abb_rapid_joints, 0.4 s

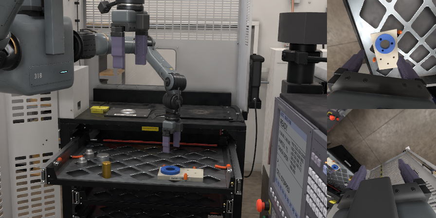R joints 139 13 -147 62 -84 60 116, 579 -276 1628, 0 0 -100, 0 -100 0, 94. L joints 94 77 -125 108 -60 -8 118, 354 453 1185, 0 0 -100, 0 100 0, 94. Torso joints 783. Base. Camera 1120 -1177 1726, -44 88 -20, 89 45 2
T_ROB_R: MoveAbsJ [139.3,12.7,-147.0,61.5,-84.1,60.2,116.4], vmax, fine, tool0;
T_ROB_R: g_MoveTo 94.0;
T_ROB_L: MoveAbsJ [94.0,77.4,-124.8,108.4,-60.4,-8.3,118.5], vmax, fine, tool0;
T_ROB_L: g_MoveTo 94.0;
Set_torso [782.8];
Set_base [0.0,0.0,0.0];

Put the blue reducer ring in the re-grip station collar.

T_ROB_R: MoveAbsJ [139.2,13.0,-146.5,61.9,-83.9,59.7,116.9], vmax, fine, tool0;
T_ROB_L: MoveAbsJ [83.2,76.0,-122.9,102.5,-51.4,-9.6,113.7], vmax, fine, tool0;
Set_torso [784.9];
Set_base [0.1,-0.2,0.0];
